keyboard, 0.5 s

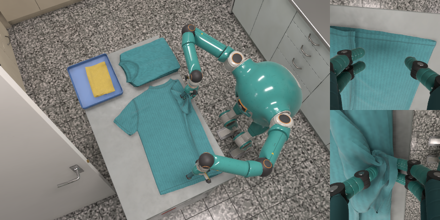R 127 1768 865, -16 98 -7, 89 17 42, 22, tips 0 -19 144, 12 21 146, -12 19 146. L 150 1632 346, -12 99 -6, -90 -13 -42, 59, tips 0 39 146, 12 -38 147, -12 -38 147. Base. Camera 1794, -1 92 40, 100 1 0

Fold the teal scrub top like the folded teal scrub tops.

R> a1 r8 x22 thumb 0 16 -6 index 0 -12 -4 middle 0 -12 -4
